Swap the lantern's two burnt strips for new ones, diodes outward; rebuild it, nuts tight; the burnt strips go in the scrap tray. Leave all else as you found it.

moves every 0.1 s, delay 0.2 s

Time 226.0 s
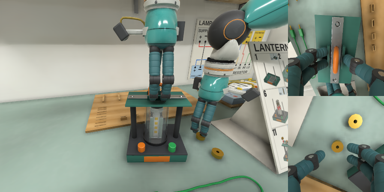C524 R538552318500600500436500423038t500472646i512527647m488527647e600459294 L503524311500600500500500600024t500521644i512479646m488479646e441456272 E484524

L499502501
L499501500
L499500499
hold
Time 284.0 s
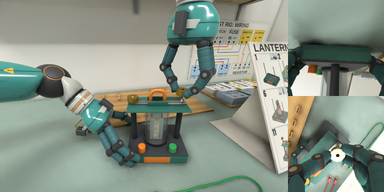C524 R517522311500600500573501432016t500484645i512517646m488518646e589448297 L489558311572569500500500600103t500560646i512440647m488440647e402501253 E484524

R500500501
hold
R500501501
R499502502
R499502502
R500502501
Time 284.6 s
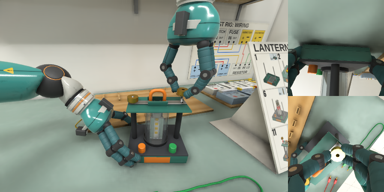C524 R517522311500600500573500432016t500484645i512517646m488518646e589448297 L489559311572569500500500600103t500560646i512440647m488440647e402501253 E484524

R500502500
R500502499
R500502499
R501503500
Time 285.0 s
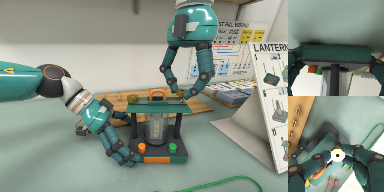C524 R517522312500600500573500432016t500484645i512517646m488518646e589449297 L489559311572569500500500600103t500560646i512440647m488440647e402501253 E484524

R500505501
R500508501
hold
hold
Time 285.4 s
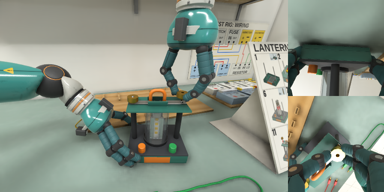C524 R517524312500600500573500432016t500484645i512517646m488518646e589449297 L489559311572569500500500600103t500560646i512440647m488440647e402501253 E484524

hold
R500502501t500509497i500494499m500492498
Rt500503499i500498499m500497499
Rt500499500i500501500m500501500
Rt500498500i500502500m500502500
Rt500497500i500503500m500503500
Rt500497500i500503500m500503500
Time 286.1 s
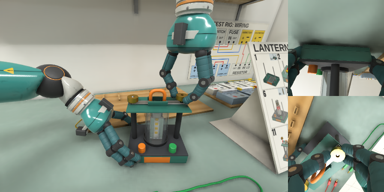C524 R517525312500600500573500432019t500483645i512518646m488519646e589450298 L489559311572569500500500600103t500560646i512440647m488440647e402501253 E484524

hold
R499499500t500497500m500501500
Ri500502500
Rt500498500
R500500499t500503500i500497500m500496500
